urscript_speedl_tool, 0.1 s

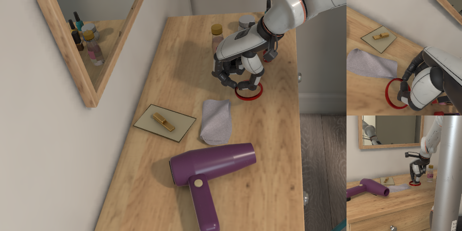R 49 719 800, -1 100 0, -88 -1 48, 0, tips 24 55 154, 26 77 156, 9 64 89, -14 60 80, -31 59 72. Camera 1664, -12 70 71, 98 17 0

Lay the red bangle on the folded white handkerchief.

speedl(in_tool([0.090, 0.055, -0.002, 0.00, 0.00, 0.49]), a=5)
rq_move(255)
set_thumb([0.000, 0.000, 0.000])
set_index([0.000, 0.000, 0.000])
set_middle([0.000, 0.000, 0.000])
set_ring([0.000, 0.000, 0.000])
set_little([0.000, 0.000, 0.000])
